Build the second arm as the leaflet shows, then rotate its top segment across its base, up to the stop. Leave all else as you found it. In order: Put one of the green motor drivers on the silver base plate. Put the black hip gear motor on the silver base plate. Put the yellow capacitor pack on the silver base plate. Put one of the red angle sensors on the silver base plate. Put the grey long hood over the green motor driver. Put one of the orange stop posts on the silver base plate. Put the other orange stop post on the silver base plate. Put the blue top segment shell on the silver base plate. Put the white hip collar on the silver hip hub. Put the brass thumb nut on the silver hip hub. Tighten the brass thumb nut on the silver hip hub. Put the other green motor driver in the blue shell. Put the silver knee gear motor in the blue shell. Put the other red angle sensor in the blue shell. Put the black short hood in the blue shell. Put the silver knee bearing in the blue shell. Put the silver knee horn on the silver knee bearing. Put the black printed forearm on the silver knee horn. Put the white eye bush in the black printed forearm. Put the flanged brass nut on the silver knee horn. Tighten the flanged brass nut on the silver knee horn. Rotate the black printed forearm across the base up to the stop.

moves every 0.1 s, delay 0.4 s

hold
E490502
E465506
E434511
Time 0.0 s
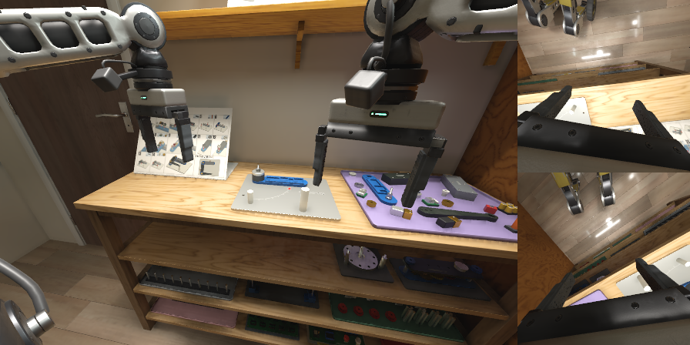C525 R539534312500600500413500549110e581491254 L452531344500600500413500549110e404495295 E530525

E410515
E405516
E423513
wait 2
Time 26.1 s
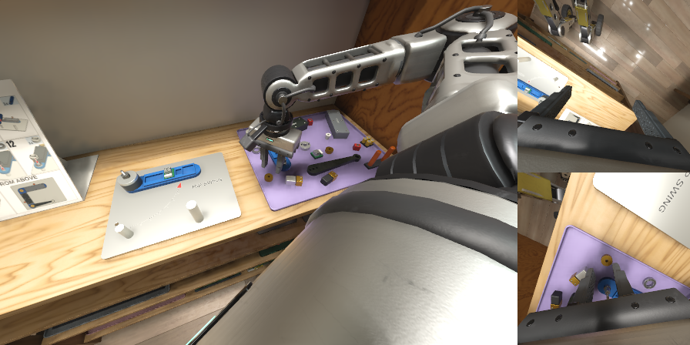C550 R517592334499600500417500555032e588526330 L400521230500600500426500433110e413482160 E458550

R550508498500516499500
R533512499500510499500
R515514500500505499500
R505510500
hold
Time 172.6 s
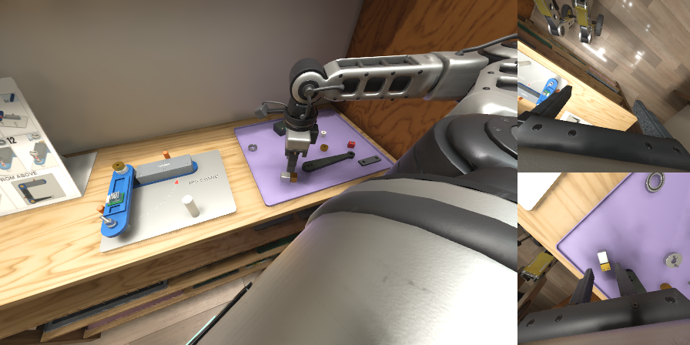C550 R523590336500600500511500599037e594528325 L400522230500600500426500433110e413482160 E458550

hold
R500500500
hold
hold
R501506500500499500500
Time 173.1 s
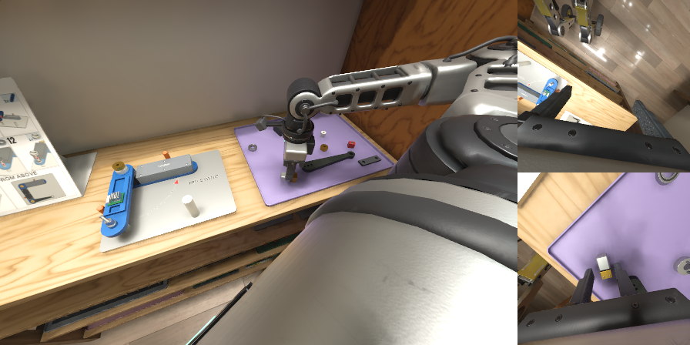C550 R523598336500600500511500599037e593529326 L400522230500600500426500433110e413482160 E458550

R501513500500498500500
R501515500
R500512500
hold
R500502500
R500500500
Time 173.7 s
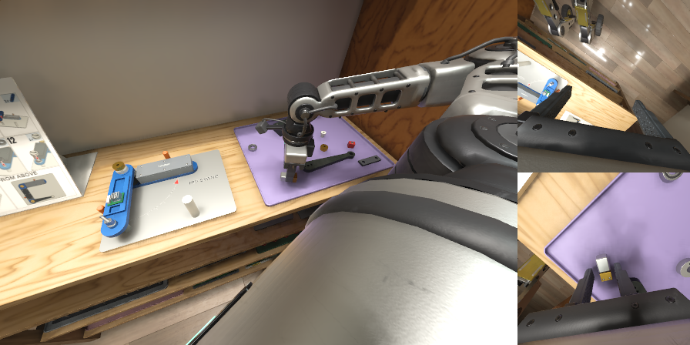C550 R523602336500600500510500600037e593529326 L400522230500600500426500433110e413482160 E458550

R500500500500500500463
hold
hold
hold
hold
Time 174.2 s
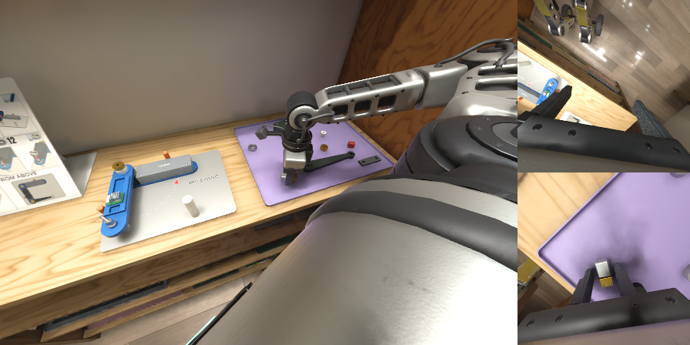C550 R523604336500600500510500600032e592530327 L400522230500600500426500433110e413482160 E458550

hold
R494490499500501500500
R486480498500504500500
R467478495500510500500
R450481492500515500500
R439484491500518500500e440495537
R437486490500519500500e434493532
